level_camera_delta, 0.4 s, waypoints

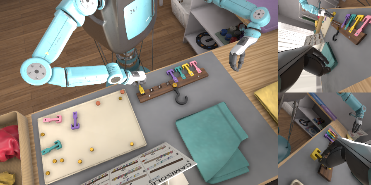R -37 836 516, 5 100 1, 92 -5 40, 0, tips 18 38 124, 18 57 125, 6 45 62. L 422 734 539, 18 86 -47, 86 10 51, 10, tips 15 -34 124, 21 -59 125, 4 -59 125. Base. Camera 880, -4 87 49, 100 5 0

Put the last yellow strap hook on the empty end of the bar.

R502509503t501521492i502477489m500500500 L500500500500500500501t500500500i500500500m500500500
